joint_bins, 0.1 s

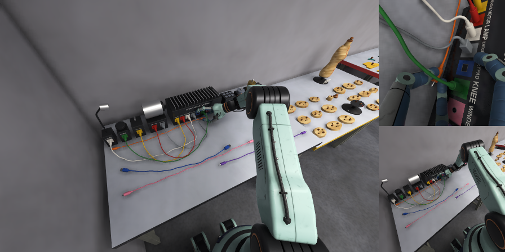R joints 29 59 67 66 63 -78, 633 -146 22, 43 64 -63, 85 -6 52, 46, tips 0 -14 147, 57 33 147, -12 7 146. Torso joints 255. Base. Camera 47 181 681, 62 -24 -75, -37 -93 0

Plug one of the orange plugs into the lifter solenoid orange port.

129 128 128 128 129 128 81 128 130 127 128 128 128 128 128 128 128 128 128 128
